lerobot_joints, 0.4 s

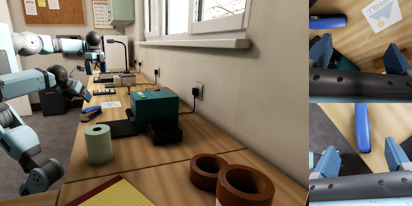R joints 70 -2 -85 88 -97 54 -19, 448 261 909, -16 66 -74, 97 24 0, 82. L joints 9 86 -3 132 92 -97 43, 379 449 1000, 0 0 -100, 0 100 0, 94. Torso joints 232. Camera 1165 -309 1153, -46 83 -31, 88 48 -1
{"right_j1.pos": 70.3, "right_j2.pos": -1.8, "right_j3.pos": -84.7, "right_j4.pos": 88.2, "right_j5.pos": -97.1, "right_j6.pos": 54.1, "right_j7.pos": -19.0, "right_grip.pos": 87, "left_j1.pos": 9.4, "left_j2.pos": 86.4, "left_j3.pos": -3.2, "left_j4.pos": 132.3, "left_j5.pos": 91.5, "left_j6.pos": -97.1, "left_j7.pos": 42.8, "left_grip.pos": 100, "t1.pos": 232.4}

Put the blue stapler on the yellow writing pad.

{"right_j1.pos": 69.3, "right_j2.pos": -1.9, "right_j3.pos": -85.2, "right_j4.pos": 88.7, "right_j5.pos": -99.6, "right_j6.pos": 51.8, "right_j7.pos": -16.0, "right_grip.pos": 87, "left_j1.pos": 9.3, "left_j2.pos": 86.4, "left_j3.pos": -3.2, "left_j4.pos": 132.3, "left_j5.pos": 91.5, "left_j6.pos": -97.0, "left_j7.pos": 42.8, "left_grip.pos": 100, "t1.pos": 232.4}
